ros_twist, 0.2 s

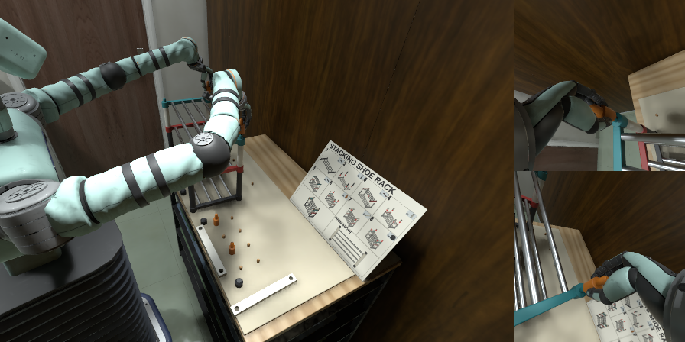R 630 -35 346, 2 0 -100, 94 35 2, 14, tips 13 25 104, 20 52 106, 5 51 105. L 717 344 344, 2 0 -100, -94 -34 -2, 13, tips 13 -25 104, 21 -52 105, 5 -50 105. Base. Camera 130 -703 783, 53 60 -60, 78 -62 7

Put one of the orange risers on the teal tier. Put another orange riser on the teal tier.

right_twist: {linear: {x: 0.002, y: -0.001, z: -0.008}, angular: {x: 0.23, y: -0.08, z: 0.00}}
right_gripper: {position: 0.000}
right_thumb: {thumb_x: 0.000, thumb_y: 0.000, thumb_z: 0.000}
right_index: {index_x: 0.000, index_y: 0.000, index_z: 0.000}
right_middle: {middle_x: 0.000, middle_y: 0.000, middle_z: 0.000}
left_twist: {linear: {x: -0.007, y: 0.014, z: 0.010}, angular: {x: 0.04, y: -0.07, z: 0.00}}
left_gripper: {position: 0.000}
left_thumb: {thumb_x: 0.000, thumb_y: 0.000, thumb_z: 0.000}
left_index: {index_x: 0.000, index_y: 0.000, index_z: 0.000}
left_middle: {middle_x: 0.000, middle_y: 0.000, middle_z: 0.000}
cmd_vel: {linear: {x: 0.000, y: 0.000}, angular: {z: 0.00}}
